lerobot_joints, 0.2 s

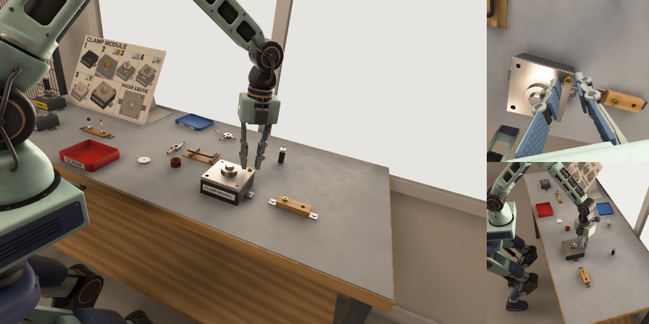R joints 7 35 -26 97 19 52 98, 491 -233 87, 0 0 -100, 65 -76 0, 26. Torso joints 303. Base. Camera -116 -554 468, 76 43 -49, 54 -83 11
{"j1.pos": 7.3, "j2.pos": 35.3, "j3.pos": -26.4, "j4.pos": 96.6, "j5.pos": 18.7, "j6.pos": 52.4, "j7.pos": 98.3, "grip.pos": 19, "t1.pos": 303.2, "forward.pos": 0.0, "left.pos": 0.0, "turn_left.pos": 0.0}

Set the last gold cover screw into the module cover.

{"j1.pos": 11.0, "j2.pos": 33.9, "j3.pos": -22.8, "j4.pos": 95.1, "j5.pos": 15.3, "j6.pos": 54.1, "j7.pos": 82.9, "grip.pos": 19, "t1.pos": 303.2, "forward.pos": -0.1, "left.pos": 0.2, "turn_left.pos": 0.0}
